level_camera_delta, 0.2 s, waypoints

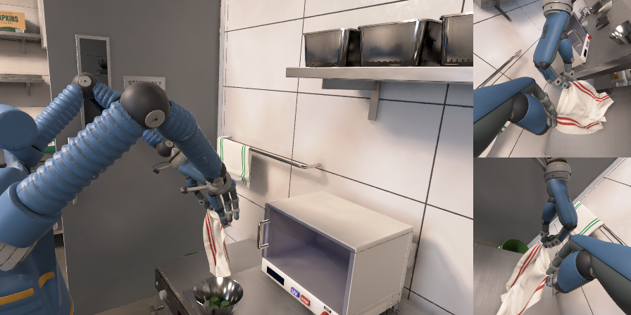R -26 556 1246, 23 96 15, -1 -15 99, 0, tips 28 69 198, 37 91 200, 7 83 201, -22 80 194. L -107 555 1386, 22 96 15, -94 18 28, 0, tips 28 -74 196, 37 -98 199, 7 -75 197, -22 -83 193. Camera 859, 1 23 97, 100 -4 0

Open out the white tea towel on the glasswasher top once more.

R473462479503502495500t503529488i499483494m501489495r500501499 L473462482504499495500t502476490i499516495m500503498r500499500
